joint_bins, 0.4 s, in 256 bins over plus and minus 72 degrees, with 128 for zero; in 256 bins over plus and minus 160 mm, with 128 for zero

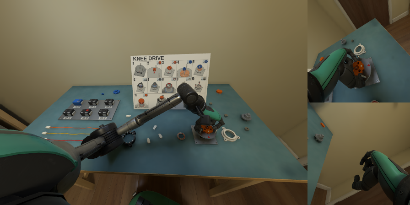R joints 113 119 -121 135 -1 -27 54, 455 -438 132, 61 -34 -71, 79 23 57, 22, tips 17 21 107, 17 73 108, 6 44 75, -10 40 66, -22 39 59. L joints 46 16 -46 105 51 -80 -3, 446 -73 46, -8 -7 -99, -46 89 -3, 24, tips 16 -20 107, 17 -74 108, 6 -45 63, -10 -43 56, -22 -42 51. Torso joints 242. Base. Head 22 36. Camera 136 33 450, 67 30 -68, 37 -93 -5

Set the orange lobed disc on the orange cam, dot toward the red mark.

128 128 128 128 128 128 128 59 128 128 128 128 128 128 128 128 128 128 128 128 128 128 128 127 128 128 127 128 129 127 26 128 128 128 128 128 128 128 128 128 128 128 128 128 128 128 128 128 128 128 128 128
